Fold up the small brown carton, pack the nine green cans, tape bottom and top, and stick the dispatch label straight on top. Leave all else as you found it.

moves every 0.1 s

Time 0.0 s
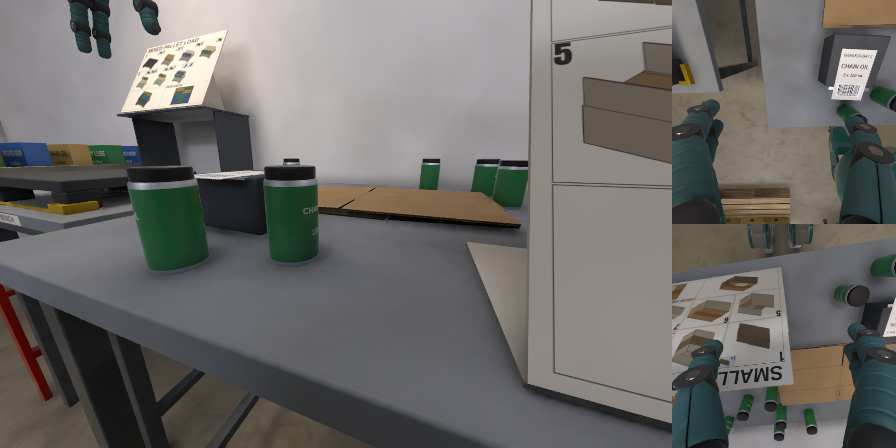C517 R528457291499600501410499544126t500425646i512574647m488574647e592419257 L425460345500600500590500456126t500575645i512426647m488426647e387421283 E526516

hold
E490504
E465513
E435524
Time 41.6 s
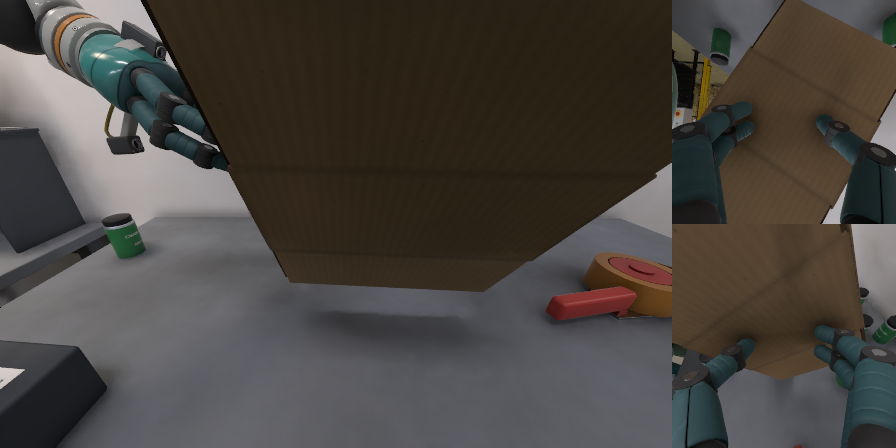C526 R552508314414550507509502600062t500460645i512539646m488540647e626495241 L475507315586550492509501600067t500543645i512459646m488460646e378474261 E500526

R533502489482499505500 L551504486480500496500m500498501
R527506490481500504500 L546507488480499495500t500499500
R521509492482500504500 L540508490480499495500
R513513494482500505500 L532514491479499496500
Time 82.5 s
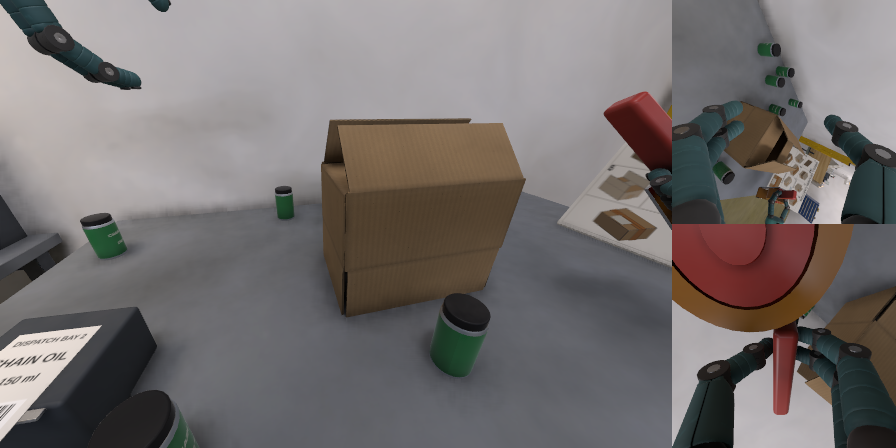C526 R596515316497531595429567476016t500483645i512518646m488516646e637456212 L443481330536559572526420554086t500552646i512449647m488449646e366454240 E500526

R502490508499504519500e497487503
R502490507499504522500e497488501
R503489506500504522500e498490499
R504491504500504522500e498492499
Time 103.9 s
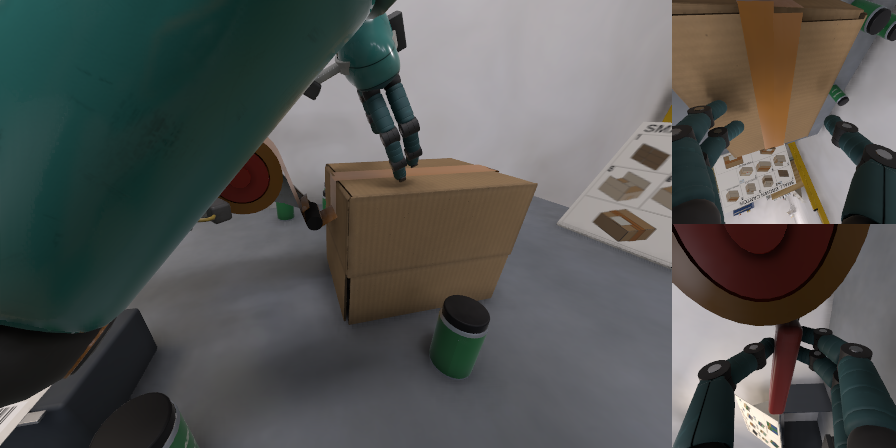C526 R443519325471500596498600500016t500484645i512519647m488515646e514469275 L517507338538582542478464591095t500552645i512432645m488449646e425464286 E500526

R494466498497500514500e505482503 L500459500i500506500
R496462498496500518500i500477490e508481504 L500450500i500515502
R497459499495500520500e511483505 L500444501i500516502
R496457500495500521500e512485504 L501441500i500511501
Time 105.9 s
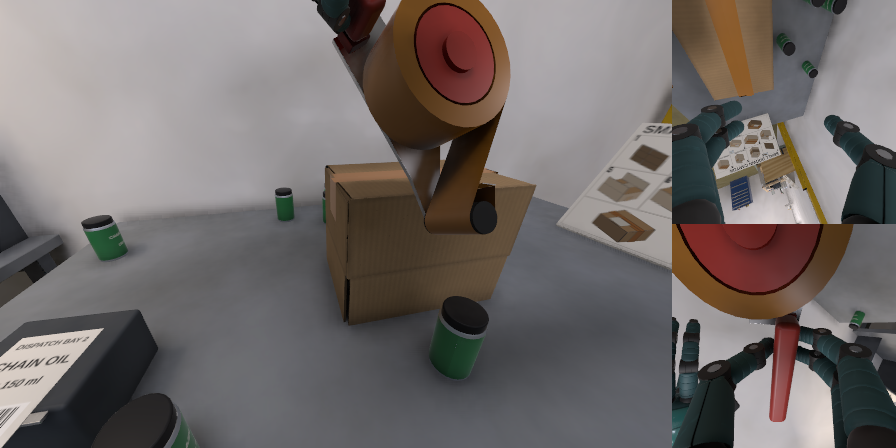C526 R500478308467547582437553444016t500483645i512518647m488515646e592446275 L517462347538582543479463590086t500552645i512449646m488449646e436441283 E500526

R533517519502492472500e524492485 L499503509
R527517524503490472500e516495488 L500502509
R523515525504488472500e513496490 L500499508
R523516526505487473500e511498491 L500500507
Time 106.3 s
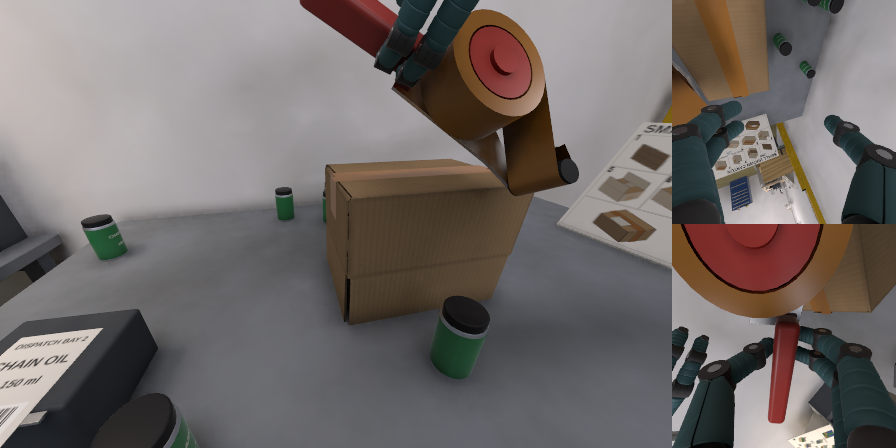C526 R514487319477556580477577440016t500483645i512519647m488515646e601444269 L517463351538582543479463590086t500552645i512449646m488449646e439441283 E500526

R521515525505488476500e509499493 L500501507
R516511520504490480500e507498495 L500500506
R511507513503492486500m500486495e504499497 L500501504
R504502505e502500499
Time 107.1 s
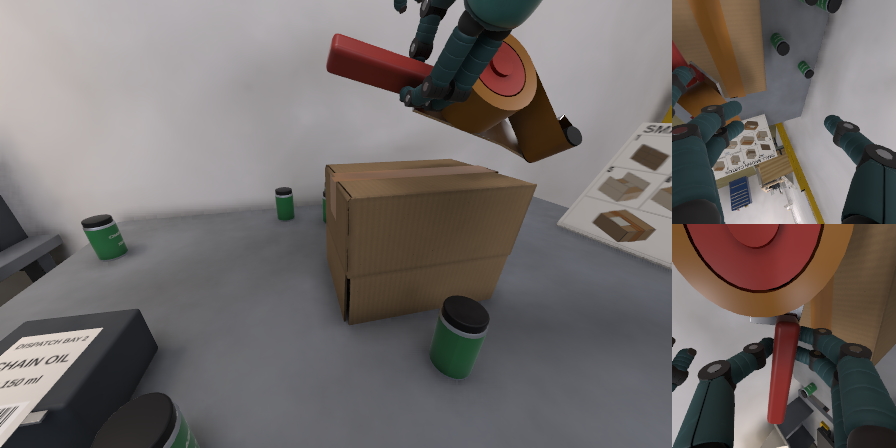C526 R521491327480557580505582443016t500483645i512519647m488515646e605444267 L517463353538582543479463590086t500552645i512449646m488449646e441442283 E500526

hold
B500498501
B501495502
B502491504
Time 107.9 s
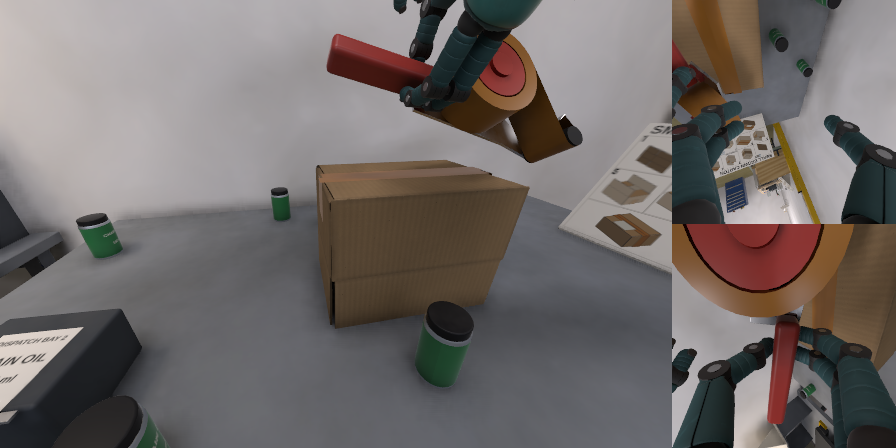C526 R521491327480557580505582443016t500483645i512519647m488515646e604444266 L517463353538582543479463590086t500552645i512449646m488449646e440442283 E500526

B505473511
B506471512
B507469514
B507467515
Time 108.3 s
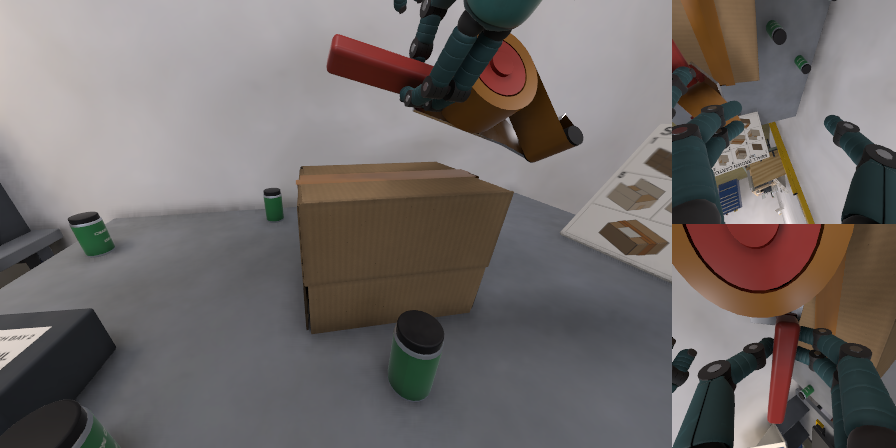C526 R521491327480557580505582443016t500483645i512519647m488515646e603444266 L517463353538582543479463590086t500552645i512449646m488449646e440442283 E500526

B507465515
B507463515
B508462516
B508462516
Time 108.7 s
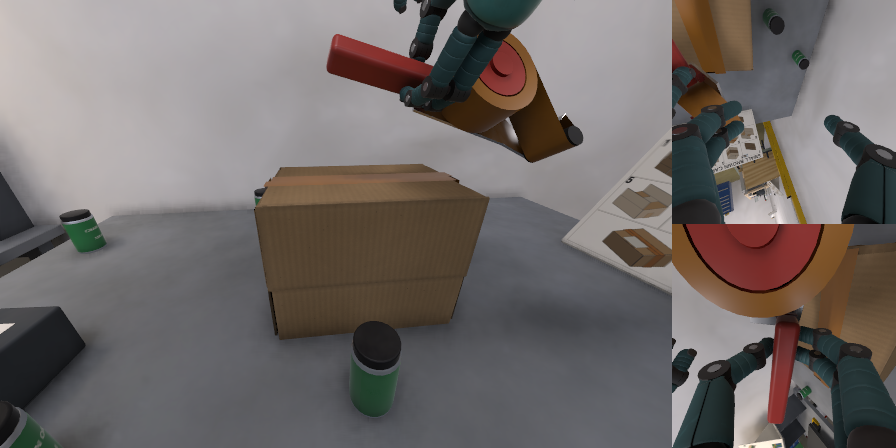C526 R521491327480557580505582443016t500483645i512519647m488515646e605444267 L517463353538582543479463590086t500552645i512449646m488449646e441442283 E500526

B508463516
B508463516
B508463516
B507464515
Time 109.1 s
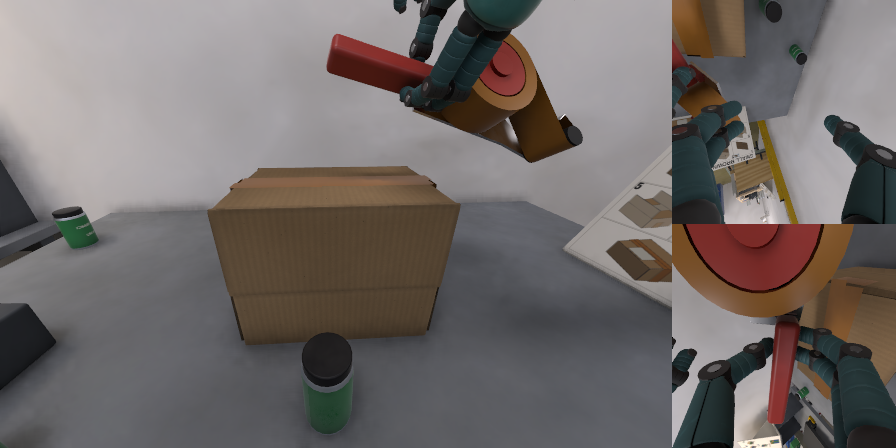C526 R521491327480557580505582443016t500483645i512519647m488515646e603444266 L517463353538582543479463590086t500552645i512449646m488449646e439442283 E500526

B507466514
B506468514
Ri500476489m500487496 B506471513
B506473511
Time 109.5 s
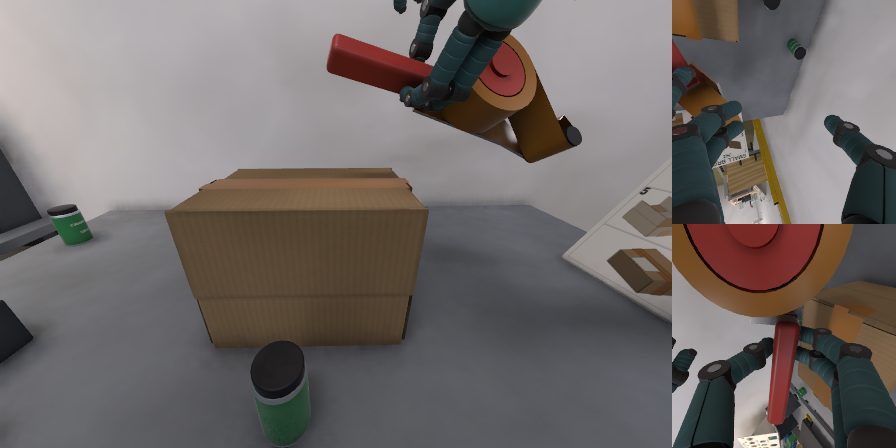C526 R521491327480557580505582443016t500483645i512519647m488515646e604444267 L517463353538582543479463590086t500552645i512449646m488449646e441442283 E500526

B505476510
B504479509
B503482508
B503486506
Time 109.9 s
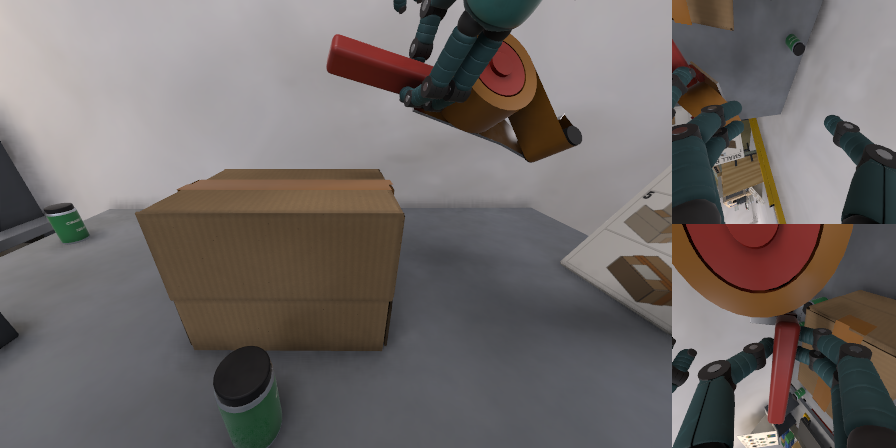C526 R521491327480557580505582443016t500483645i512519647m488515646e604444266 L517463353538582543479463590086t500552645i512449646m488449646e440442283 E500526

B502490504
B501494503
hold
hold
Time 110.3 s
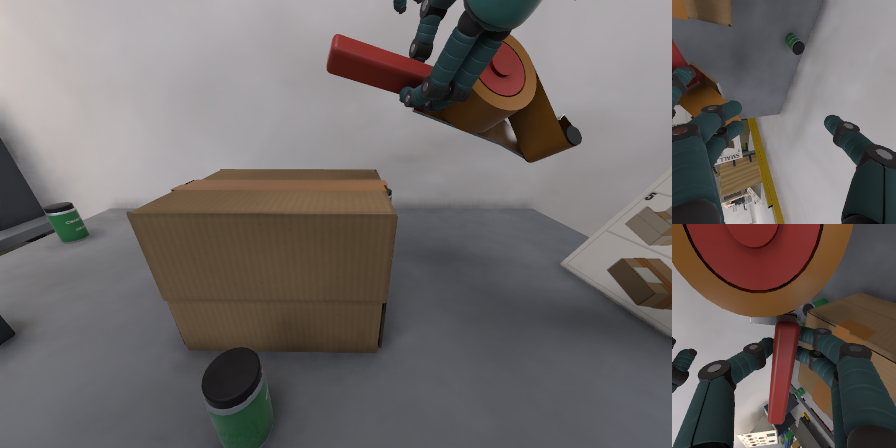C526 R521491327480557580505582443016t500483645i512519647m488515646e605444267 L517463353538582543479463590086t500552645i512449646m488449646e441442283 E500526

hold
hold
hold
R513505500
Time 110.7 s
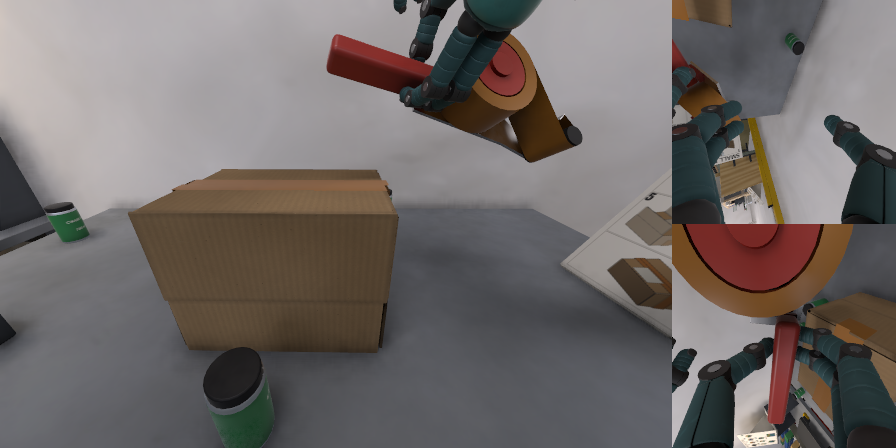C526 R521492327479557580505582443016t500483645i512519647m488515646e605444266 L517463353538582543479463590086t500552645i512449646m488449646e441442283 E500526

R526513500
R537525500
R541535500
R540543500
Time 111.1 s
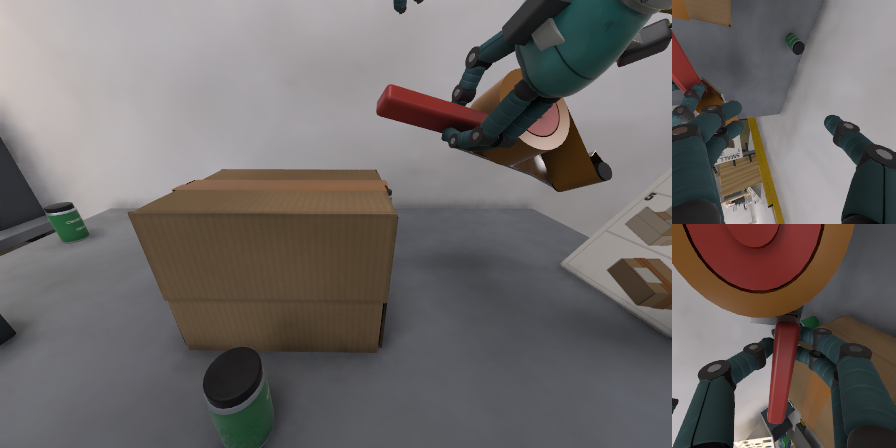C526 R537504328480557580505582443016t500483645i512519647m488515646e616450258 L517463353538582543479463590086t500552645i512449646m488449646e441442283 E500526

R536546499
R532549499
R528551499
R524553500
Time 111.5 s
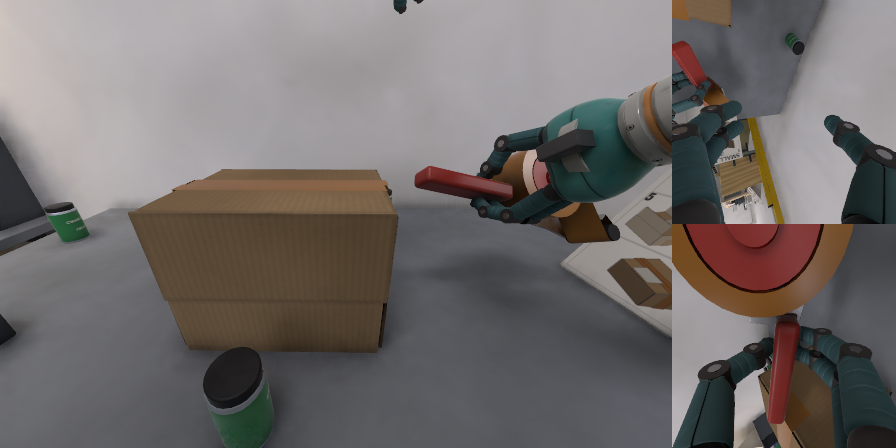C526 R551527328480557580505582443016t500483645i512519647m488515646e623461251 L517463353538582543479463590086t500552645i512449646m488449646e441442283 E500526

R520554500
R514556499i500475488m500487496
R508555499499500499500e496532505
R503542503492500498500e490514514
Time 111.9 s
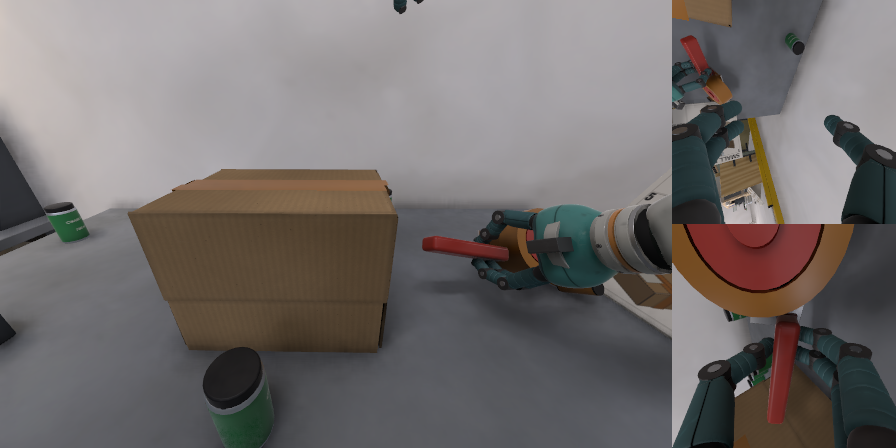C526 R556552327480559578505580441016t500483645i512518647m488515646e624475251 L517463353538582543479463590086t500552645i512449646m488449646e441442283 E500526

R499526507485500496500e485493521
R498517509482500495500e481481525
R498513509481500495500
R499510508480501496500
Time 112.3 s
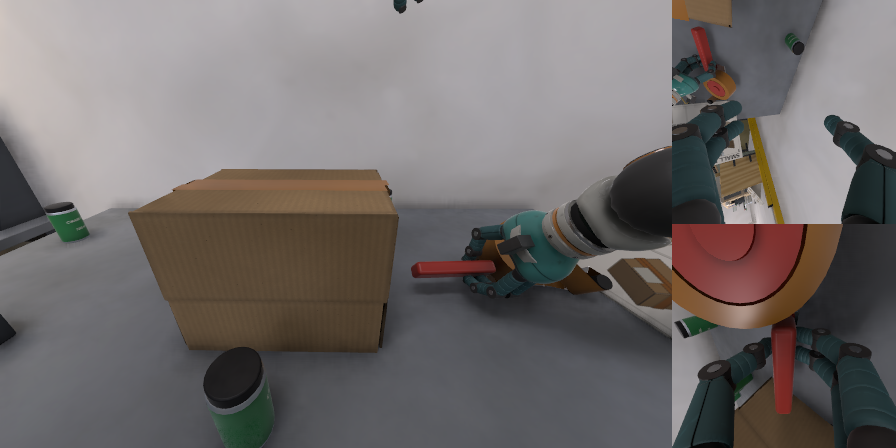C526 R556559331483577562510564424016t500483646i512517646m488516646e616470261 L517463353538582543479463590086t500552645i512449646m488449646e441442283 E500526

R499505508480501496500i500478490
R499502508481501496500
R499502509482501496500e474486519
R499503508482501497500e478499515
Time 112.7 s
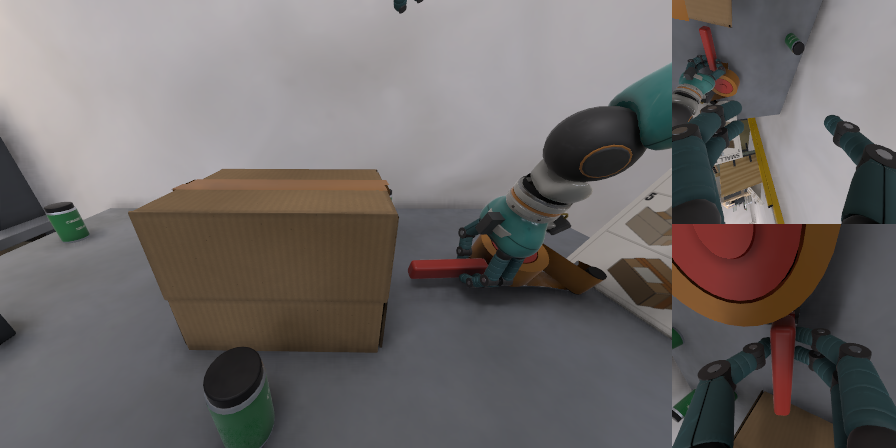C526 R556562335489593535512536407016t500482646i512516645m488515646e604460272 L517463353538582543479463590086t500552645i512449646m488449646e441442283 E500526

R498504507481500497500
R497503507481500497500
R497506505481500497500
R498505505484500497500
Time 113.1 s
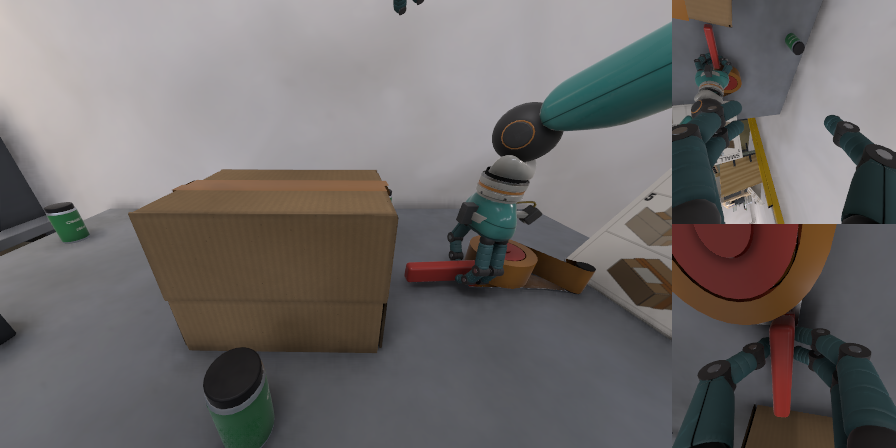C526 R555565337493600507513507401016t500482646i512516645m488515646e594466278 L517463353538582543479463590086t500552645i512449646m488449646e441442283 E500526

R498503504488500498500
R499501502494500499500
R500501500
hold
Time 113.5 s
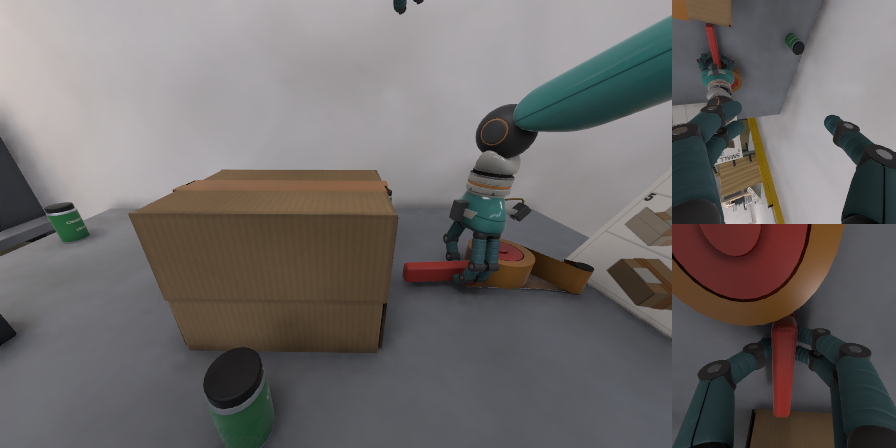C526 R555565337494600499513499401016t500483646i512517646m488515646e589471281 L517463353538582543479463590086t500552645i512449646m488449646e441442283 E500526

hold
R500499500
hold
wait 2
R500499500
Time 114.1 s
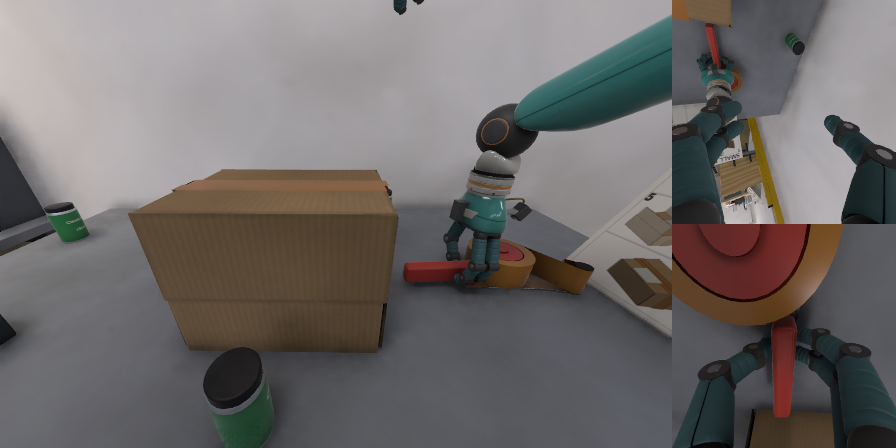C526 R555565337494600499513500401016t500483646i512517646m488515646e589470281 L517463353538582543479463590086t500552645i512449646m488449646e441442283 E500526

R500499500500500499500
hold
hold
R500501500500500501500t500517492i500484493m500490496 L488504493500501498500t500499500i500505500m500505500
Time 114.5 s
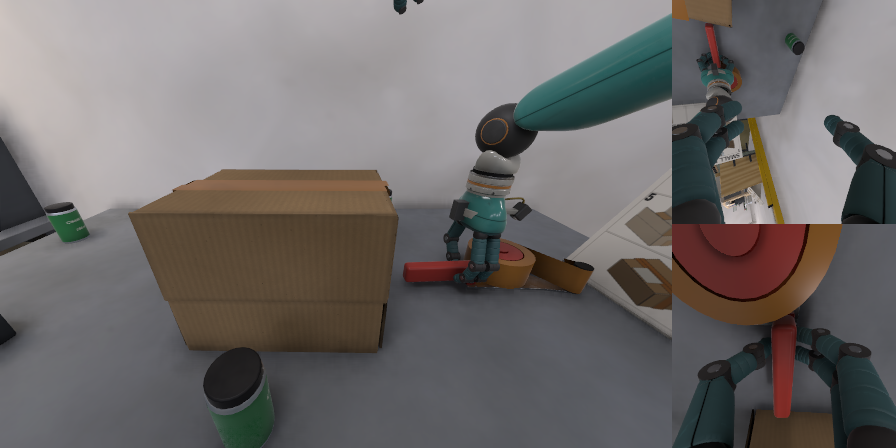C526 R555565337495600499513500401016t500483646i512517646m488515646e589470281 L517463353538582543479463590086t500552645i512449646m488449646e441442283 E500526

R500502500499500501500t500506498i500494498m500497499 L474510485499503496500t500491500i500506500m500506500
Rt500499500i500501500m500501500 L460516479498505494500i500506500m500506500
R500499500t500498500i500502500m500502500 L452519475497506493500t500492500i500506500m500506500
R500487500t500497500i500503500m500503500 L449522472497505492500t500501500i500505500m500505500
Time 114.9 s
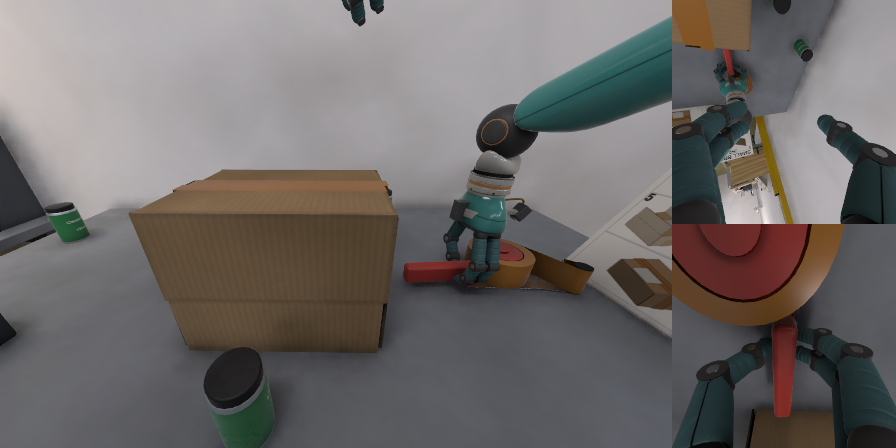C526 R555565337494600498513499401020t500481646i512519646m488517646e589471281 L501469345547579539481466592071t500544645i512455646m488455646e417449282 E500526

R500473500t500496500i500504500m500504500 L450523471497505492500t500501500
R500465500t500488499i500512500m500512500 L450525471496505493500t500498500
R500467500t500481499i500519500m500519500e504479497 L451527473496504493500i500502500m500502500
R500478500t500482500i500518500m500519500 L452529474496503493500t500498500i500501500m500501500
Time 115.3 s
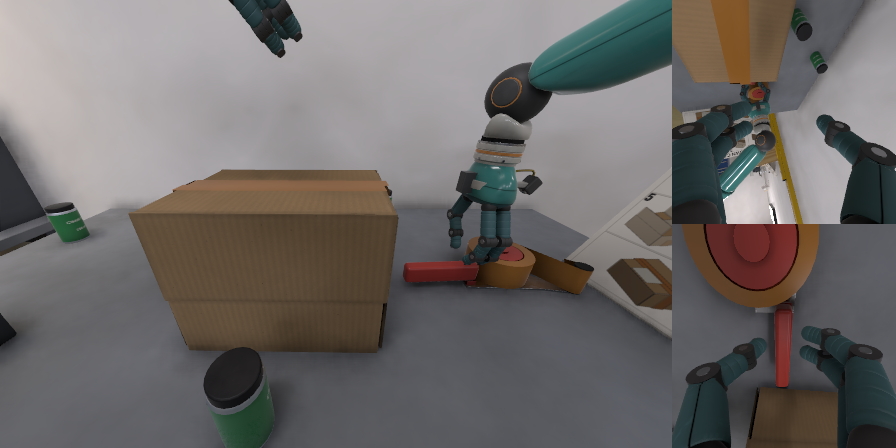C526 R555552338494600498513499401042t500469645i512529646m488528647e591463279 L480480332558575533483472594067t500543645i512459646m488459646e390460271 E500526

R500488500 L452531475496503493500
R499493500m500507500 L453533475496503493500
R500493501 L454534476496503493500
R500493500 L455536477495503493500
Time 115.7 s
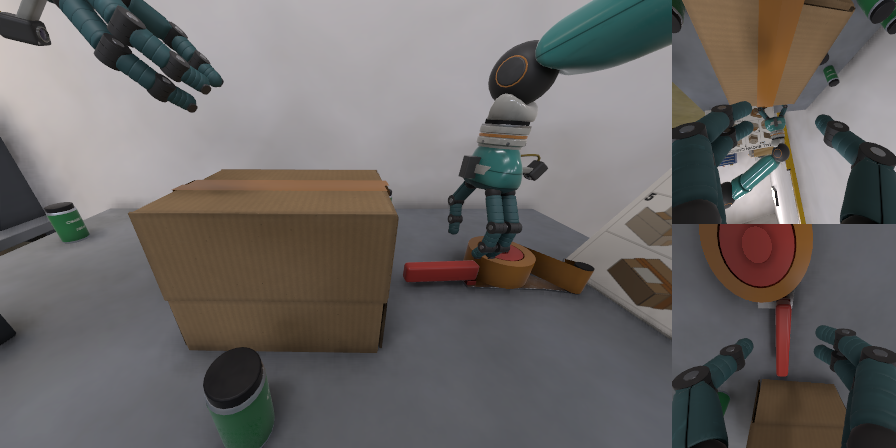C526 R555548338494600498513499401065t500458646i512541646m488540647e592460279 L459494321566570526485478596066t500542645i512459646m488459646e371469252 E500526

R500493500 L457538478495502494500
R500493500 L458540479495502494500
R501493500 L458541480495502494500
R500494500 L460543481495501494500
